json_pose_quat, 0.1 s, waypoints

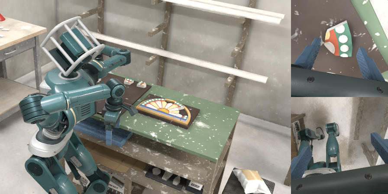R 321 -264 1137, 0 0 -100, 0 -100 0, 110. L -68 707 879, 0 0 -100, -45 89 0, 68. Base. Camera 606 -1356 1965, -13 86 -50, 98 20 8
{"right": {"position": [0.321, -0.264, 1.137], "rotation": [0.001, -1.000, 0.000, 0.000], "gripper": 0.110}, "left": {"position": [-0.068, 0.707, 0.879], "rotation": [0.000, -0.230, 0.973, 0.001], "gripper": 0.068}, "base": [0.000, 0.000, 0.000]}

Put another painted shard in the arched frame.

{"right": {"position": [0.321, -0.265, 1.137]}, "left": {"position": [-0.069, 0.707, 0.865], "rotation": [0.000, -0.229, 0.973, 0.002]}, "base": [0.000, 0.001, 0.000]}
